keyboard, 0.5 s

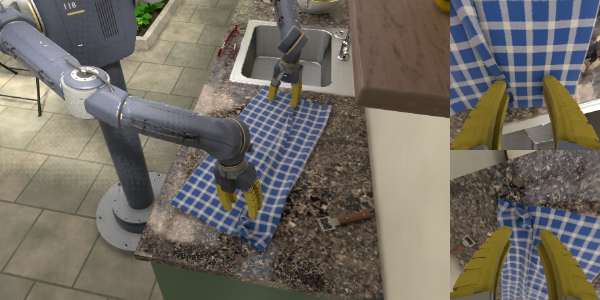R 46 772 513, 18 98 -11, -86 22 46, 51. L 219 825 1023, 0 100 -1, -88 0 47, 67. Camera 837, 0 73 68, 100 0 0

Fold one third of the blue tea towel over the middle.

R> a18 r3 s4 j1 x3 L> a6 w2 x1
